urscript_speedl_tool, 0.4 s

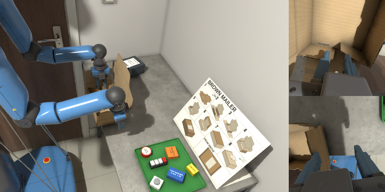R -45 795 724, 5 94 35, 35 31 -88, 74. L -171 848 1020, 1 100 1, -93 1 -37, 30. Base. Camera 1726, 6 66 75, 100 -9 0

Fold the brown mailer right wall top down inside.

speedl(in_tool([-0.006, -0.142, 0.037, -0.09, 0.08, -0.02]), a=5) # right
rq_move(55) # right
speedl(in_tool([0.000, 0.000, 0.000, 0.00, 0.00, 0.00]), a=5) # left
rq_move(166) # left
set_base([0.000, 0.000, 0.000])
